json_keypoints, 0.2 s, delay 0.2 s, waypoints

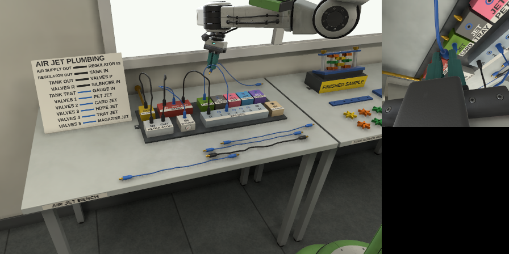R 880 -79 179, -6 24 -97, -96 -29 -1, 13. Base. Camera -57 862 755, 62 -54 -57, -65 -76 2
{"arm": {"points": [887.3, -108.5, 295.6, 895.5, -74.7, 179.6, 864.4, -84.0, 179.3]}, "base": [0.0, 0.0, 0.000]}

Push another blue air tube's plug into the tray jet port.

{"arm": {"points": [845.9, -87.5, 302.2, 852.5, -79.2, 182.2, 837.7, -93.1, 182.2]}, "base": [0.0, -0.3, 0.000]}
